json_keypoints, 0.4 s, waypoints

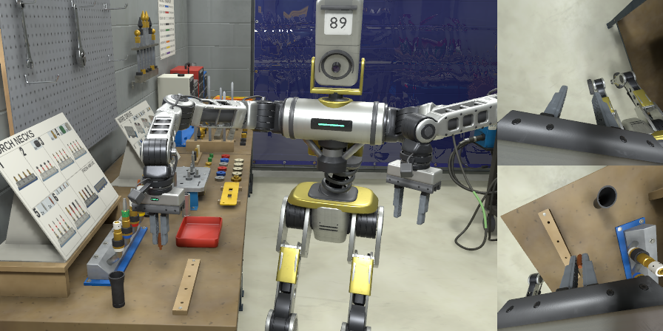R 560 -328 127, 0 0 -100, 13 -99 0, 10. L 375 223 182, 0 0 -100, -46 -89 0, 47. Base. Camera 1493 156 618, -92 -27 -29, -28 96 1
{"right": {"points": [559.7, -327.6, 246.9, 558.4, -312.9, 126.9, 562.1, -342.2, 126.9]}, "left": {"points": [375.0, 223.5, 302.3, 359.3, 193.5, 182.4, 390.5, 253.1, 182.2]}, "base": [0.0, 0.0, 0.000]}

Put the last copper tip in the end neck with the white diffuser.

{"right": {"points": [548.4, -406.0, 298.4, 547.4, -396.1, 178.4, 549.9, -415.9, 178.5]}, "left": {"points": [374.8, 223.6, 302.5, 359.2, 193.6, 182.6, 390.3, 253.2, 182.5]}}
